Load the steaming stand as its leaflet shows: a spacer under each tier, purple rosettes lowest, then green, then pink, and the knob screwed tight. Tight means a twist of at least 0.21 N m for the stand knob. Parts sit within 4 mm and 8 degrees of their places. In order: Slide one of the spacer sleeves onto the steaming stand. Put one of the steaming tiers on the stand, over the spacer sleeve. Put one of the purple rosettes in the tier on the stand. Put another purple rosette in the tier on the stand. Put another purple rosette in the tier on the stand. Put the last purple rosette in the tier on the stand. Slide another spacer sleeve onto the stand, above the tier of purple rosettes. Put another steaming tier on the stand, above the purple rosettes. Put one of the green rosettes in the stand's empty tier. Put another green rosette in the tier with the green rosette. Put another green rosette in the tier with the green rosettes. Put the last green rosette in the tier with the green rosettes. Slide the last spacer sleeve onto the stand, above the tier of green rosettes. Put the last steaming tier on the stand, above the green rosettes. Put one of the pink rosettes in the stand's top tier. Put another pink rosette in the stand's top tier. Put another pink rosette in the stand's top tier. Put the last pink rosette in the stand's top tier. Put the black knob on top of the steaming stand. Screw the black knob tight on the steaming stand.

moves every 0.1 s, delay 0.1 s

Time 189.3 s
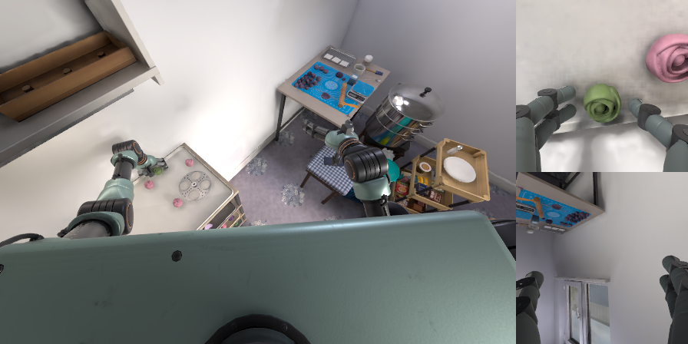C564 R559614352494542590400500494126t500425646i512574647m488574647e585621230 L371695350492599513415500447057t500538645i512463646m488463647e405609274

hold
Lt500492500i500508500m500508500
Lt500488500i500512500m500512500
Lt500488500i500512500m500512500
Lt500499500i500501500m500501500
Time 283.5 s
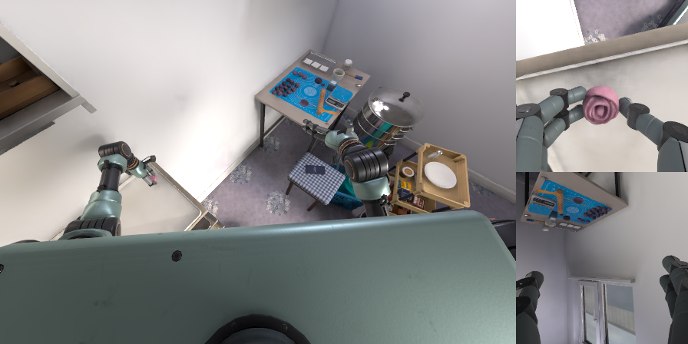C564 R559614352494542590400500494126t500425646i512574647m488574647e585621230 L375684334500600500557500418033t500525645i512475646m488475646e397612257

L531468472
L533470471
L529475475
L522481481
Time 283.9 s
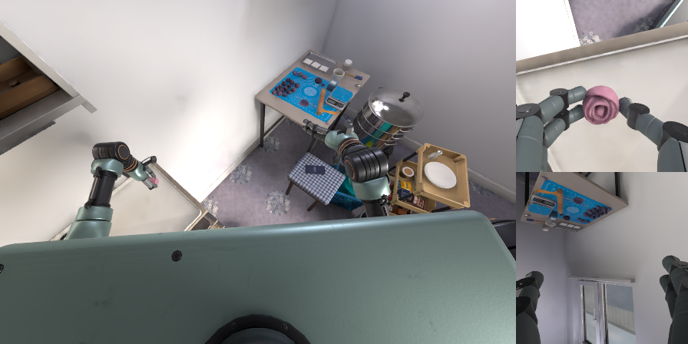C564 R559614352494542590400500494126t500425646i512574647m488574647e585621230 L387671324500600501557501418033t500525645i512475646m488475646e393612243

L514488488
L506494494
hold
hold
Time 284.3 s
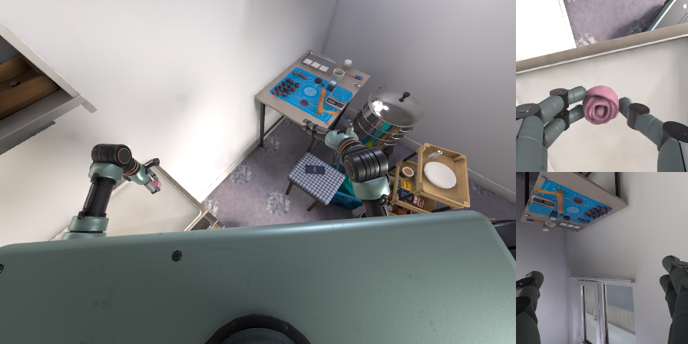C564 R559614353494542590400500494126t500425646i512574647m488574647e585621230 L392667320500600500557500418033t500525645i512475646m488475646e392612240

hold
B499502502
B498506509
B495512519
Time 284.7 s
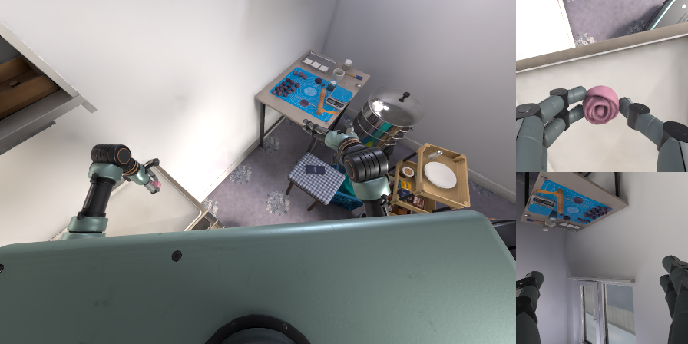C564 R559614352494542590400500494126t500425646i512574647m488574647e584621230 L391667319500600500557500418033t500525645i512475646m488475646e391612239

B492519530
B488526541
B485533551
B482537558
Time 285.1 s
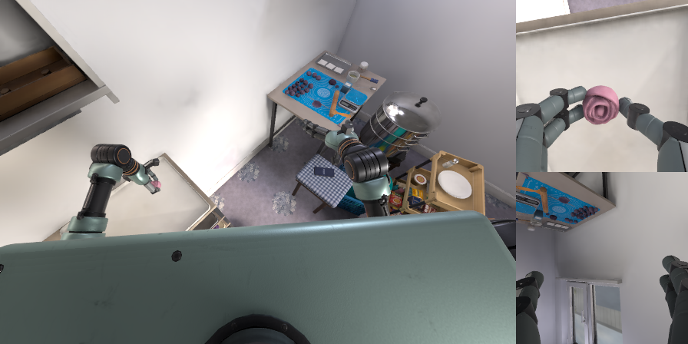C564 R559614352494542590400500494126t500425646i512574647m488574647e582621230 L391667319500600500557500418033t500525645i512475646m488475646e389612236

B480542566
B478545574
B477547577
B475550581
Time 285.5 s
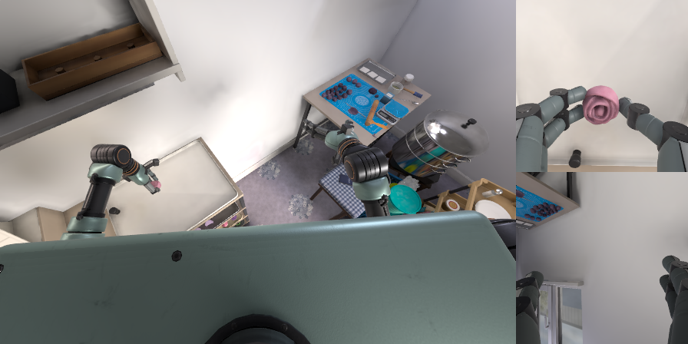C564 R559614352494542590400500494126t500425646i512574647m488574647e585621229 L392667319500600500557500418033t500525645i512475646m488475646e392612239

B474551583
B474552584
B474551583
B474551583
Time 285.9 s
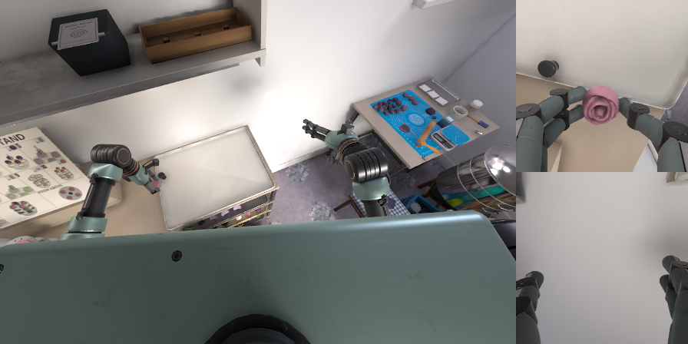C564 R559614352494542590400500494126t500425646i512574647m488574647e582621231 L392667319500600500557500418033t500525645i512475646m488475646e389612235

B476548578
B477547575
B479543569
B482537560
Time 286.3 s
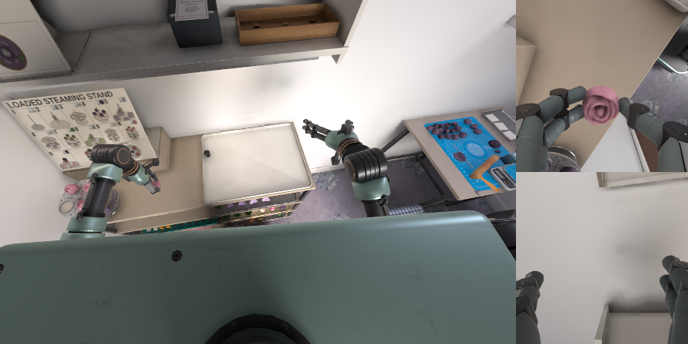C564 R559614352495542590400500494126t500425646i512574647m488574647e583621231 L392667319500600500557500418033t500525645i512475646m488475646e390612236

B485532552
B488527544
B491521533
L502498500500500501500 B494514522
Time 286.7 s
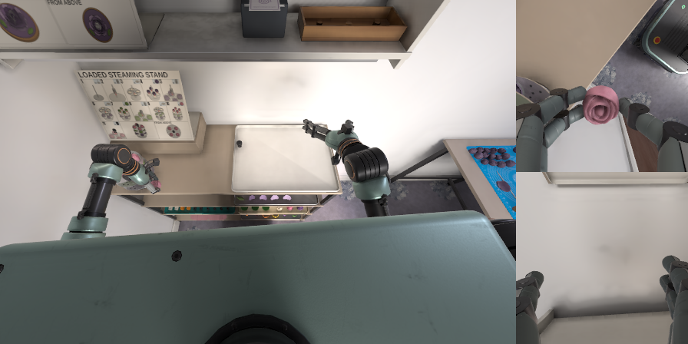C564 R560613353495542590400500494126t500425646i512574647m488574647e586621231 L392667320501600500557500418033t500525645i512475646m488475646e394612240

B497508512
hold
hold
L502499500
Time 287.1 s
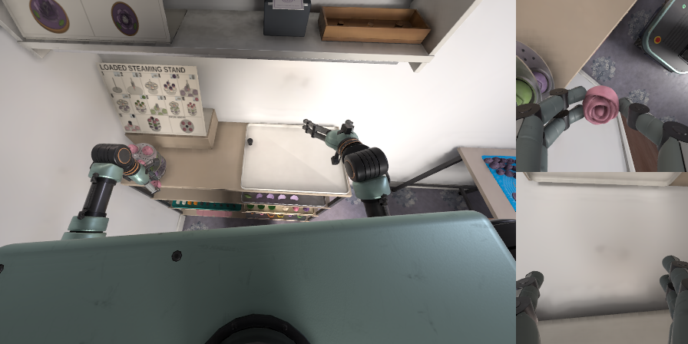C564 R560613353495542590400500494126t500425646i512574647m488574647e586621231 L392667320500600500557500418033t500525645i512475646m488475646e394612241

hold
hold
hold
hold
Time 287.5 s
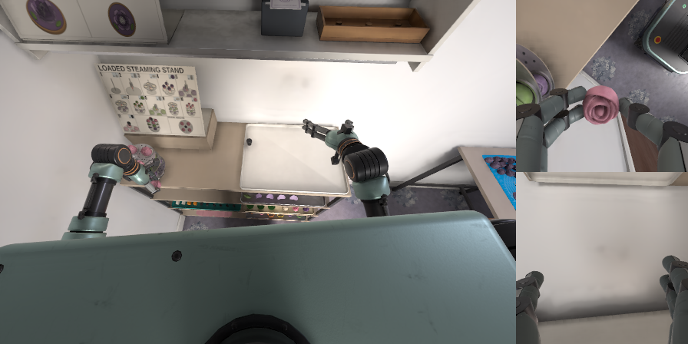C564 R559614352494542590400500494126t500425646i512574647m488574647e585621230 L392667320500600500557500418033t500525645i512475646m488475646e393612240

hold
hold
L495490503
L487481507500499500500
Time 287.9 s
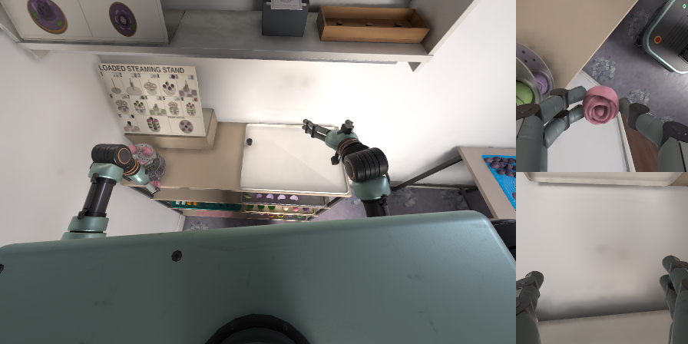C564 R559614352494542590400500494126t500425646i512574647m488574647e585621230 L392667320500600500557500418033t500525645i512475646m488475646e392611241

L478472513500498500500
L472469517500497500500
L467467521500497500500
L464470522500497500500
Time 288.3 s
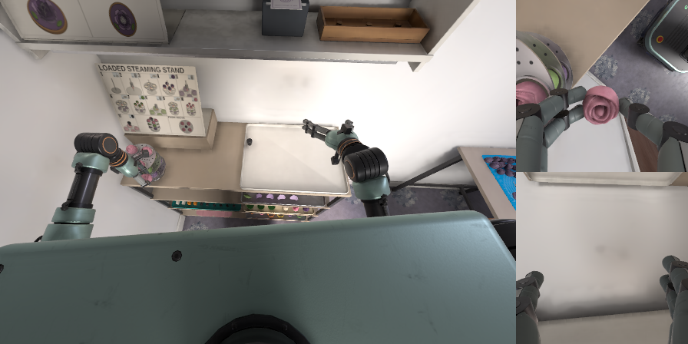C564 R559614352494542590400500494126t500425646i512574647m488574647e585621230 L382656326500600500559500420033t500525645i512475646m488475646e385605249

L463476523500497500500
L461481524500496500500
L460488526501496501500
L461495525501497501500
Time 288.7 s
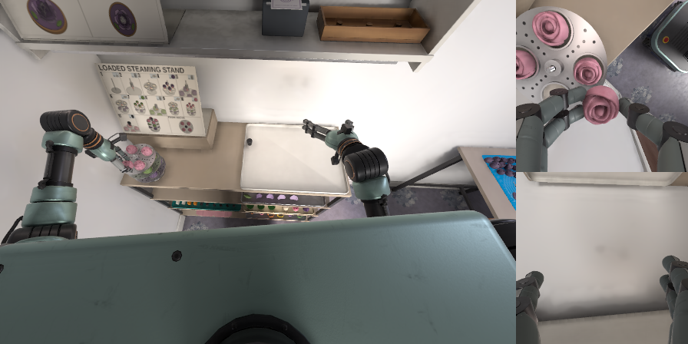C564 R559614352494542590400500494126t500425646i512574647m488574647e585621230 L366647336501600499563499423033t500525645i512475646m488475646e383599261

L468501520500498501500
L478503514500498501500
L489502507
hold
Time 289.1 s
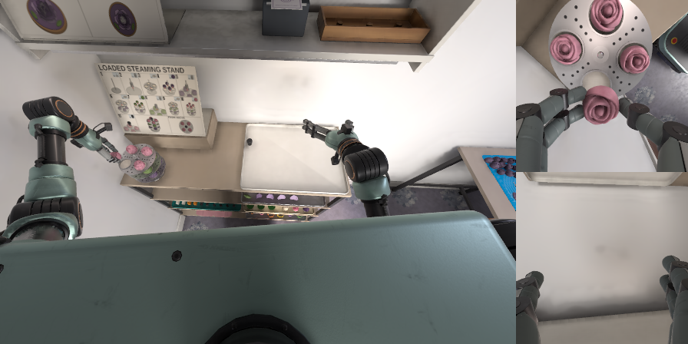C564 R559614352494542590400500494126t500425646i512574647m488574647e585621230 L354648344501600499566499425033t500525645i512475646m488475646e386595271

hold
L501499498
hold
hold
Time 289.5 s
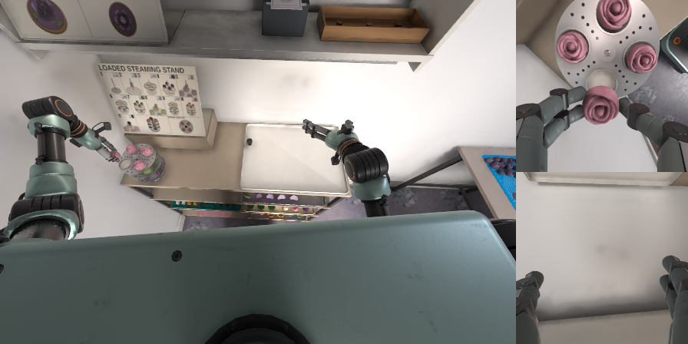C564 R559613352494542590400500494126t500425646i512574647m488574647e585621230 L354648344500600500566500425033t500525645i512475646m488475646e385595271

hold
L501499500
hold
hold
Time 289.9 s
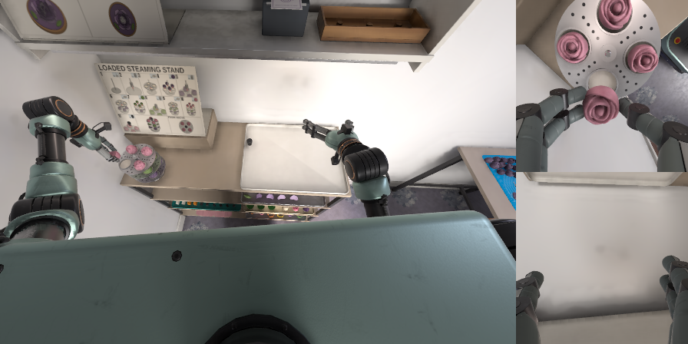C564 R559614352494542590400500494126t500425646i512574647m488574647e585621230 L354648344500600500566500425033t500525645i512475646m488475646e386595271

hold
L502510498
L503520497
L503526497
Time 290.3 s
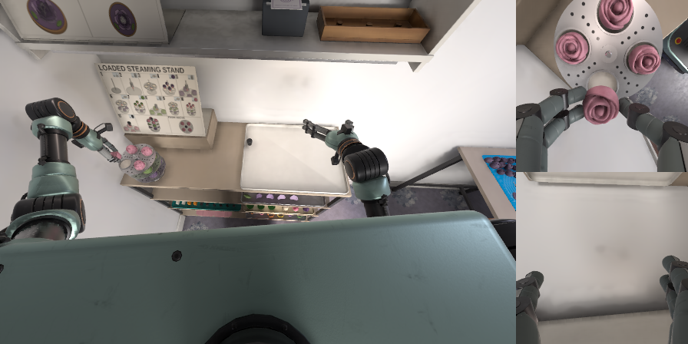C564 R559614352494542590400500494126t500425646i512574647m488574647e585621230 L354651344500600500566500425033t500525645i512475646m488475646e386596272

L501525499
L501520499
L501512499
L501505498
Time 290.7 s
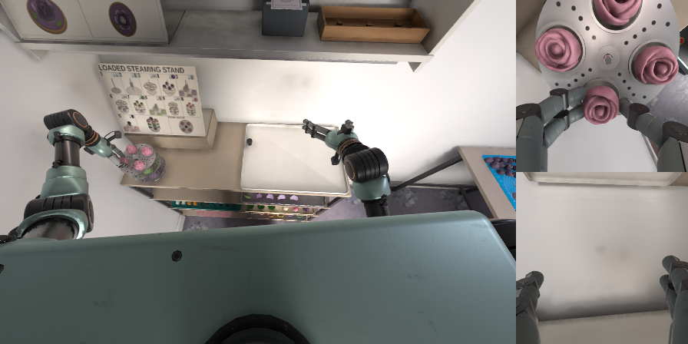C564 R559614352494542590400500494126t500425646i512574647m488574647e585621230 L354661344500600500566500425033t500525645i512475646m488475646e389598272

hold
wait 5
L500498499
hold
hold
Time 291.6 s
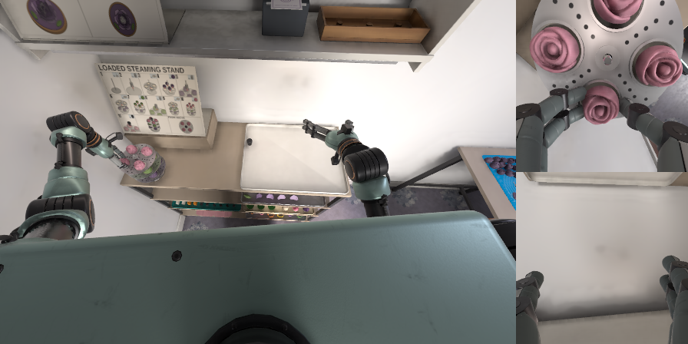C564 R559614352494542590400500494126t500425646i512574647m488574647e585621230 L354661344500600500566500425033t500525645i512475646m488475646e389598272

L501498499
hold
L501498498500498500500
L502499497500496500500
L503499496500493500500
L504499496500491500500
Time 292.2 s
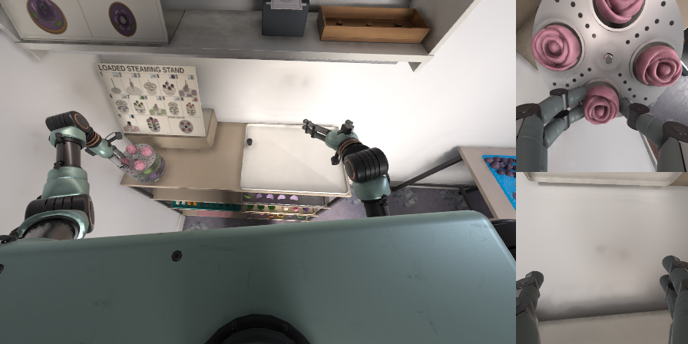C564 R559614352494542590400500494126t500425646i512574647m488574647e585621230 L354661344500600500568500427033t500525645i512475646m488475646e389598272

L504498496500491500500
L504498497501491500500
L503499497500492500500
L503499497500494500500
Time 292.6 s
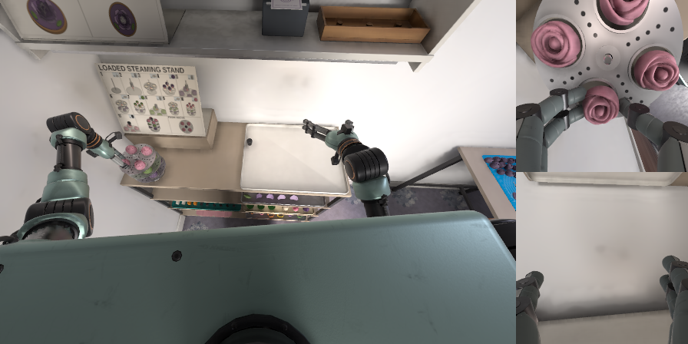C564 R559614352494542590400500494126t500425646i512574647m488574647e585621230 L356661342500600500578500437033t500525645i512475646m488475646e388600269

hold
hold
hold
L502499498500497500500
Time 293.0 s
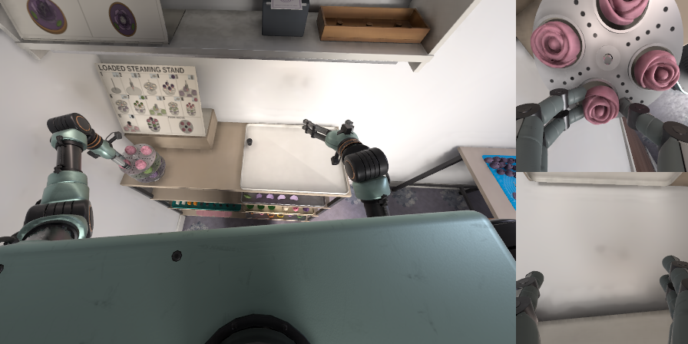C564 R559614352494542590400500494126t500425646i512574647m488574647e585621230 L356661342500600500580500440033t500525645i512475646m488475646e388600269

L502499498500494500500
L502499498500495500500
hold
L500499500500504500500
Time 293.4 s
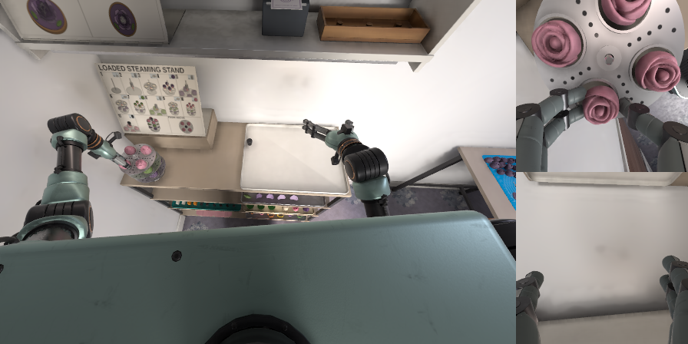C564 R559614352494542590400500494126t500425646i512574647m488574647e585621230 L356661342500600500583500445033t500525645i512475646m488475646e388600269

L499499501500508500500
L498498501501508500500
L499498501501506500500
hold
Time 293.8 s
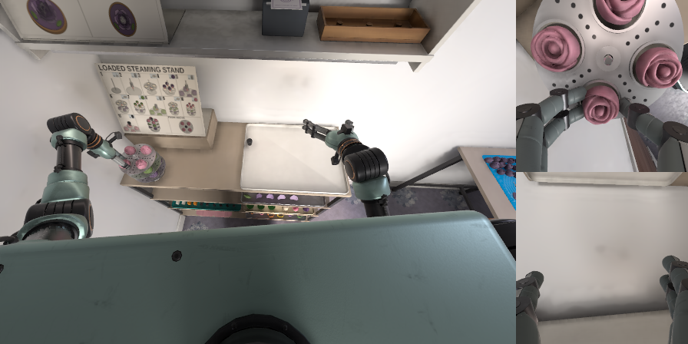C564 R559614352494542590400500494126t500425646i512574647m488574647e585621230 L356661342500600500578500437033t500525645i512475646m488475646e388599269

hold
hold
Lt500495499i500504499m500504499
Lt500499500i500501500m500501500
Lt500501500i500498500m500498500
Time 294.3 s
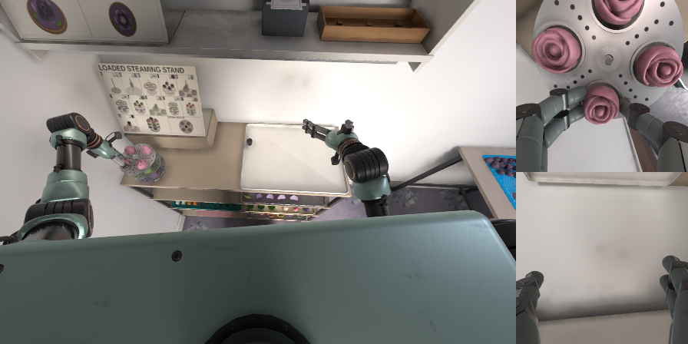C564 R559614352494542590400500494126t500425646i512574647m488574647e585621230 L356661343500600501577500436033t500526645i512475646m488475646e388599270

Lt500503500i500497500m500497500
Lt500504500i500496500m500496500
hold
Lt500503500i500497500
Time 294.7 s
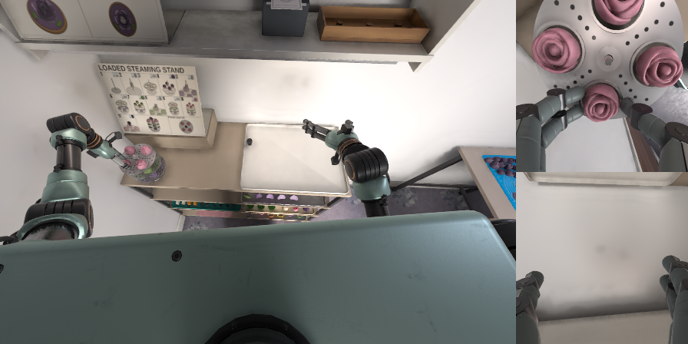C564 R559614352494542590400500494126t500425646i512574647m488574647e585621230 L356661343500600501577500436042t500530645i512471646m488471646e388599270

Lm500498500
L500493499
L500484499t500501500
L505476496
L515473491499499500500
